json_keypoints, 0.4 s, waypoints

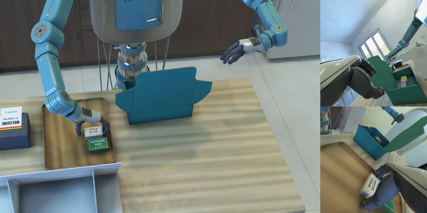R 553 -265 822, 0 0 -100, 3 100 0, 77, tips 15 1 124, 22 93 125, 4 93 126. L 456 275 1008, 4 -71 -71, -38 64 -67, 47, tips 15 -15 125, 21 -78 126, 4 -78 125. Base. Camera 1735 -355 2222, -66 19 -73, 23 97 5
{"right": {"points": [552.7, -265.2, 942.3, 550.9, -313.4, 822.2, 554.3, -216.4, 822.4], "thumb": [15.4, 0.7, 124.5], "index": [21.5, 92.7, 125.3], "middle": [3.9, 92.8, 125.6]}, "left": {"points": [450.9, 359.9, 1092.9, 443.0, 296.7, 985.8, 468.7, 253.5, 1030.6], "thumb": [15.2, -15.5, 124.6], "index": [20.7, -77.7, 125.8], "middle": [3.6, -78.0, 125.0]}, "base": [0.0, 0.0, 0.000]}

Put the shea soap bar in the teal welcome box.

{"right": {"points": [552.3, -265.0, 940.6, 550.6, -311.9, 820.5, 553.8, -217.6, 820.6], "thumb": [15.4, 3.3, 124.4], "index": [21.6, 89.6, 125.3], "middle": [3.9, 90.2, 125.6]}, "left": {"points": [450.6, 360.0, 1093.1, 442.9, 296.6, 986.2, 468.3, 253.7, 1030.7], "thumb": [15.2, -15.4, 124.1], "index": [20.6, -78.1, 125.3]}, "base": [0.0, 0.1, 0.000]}
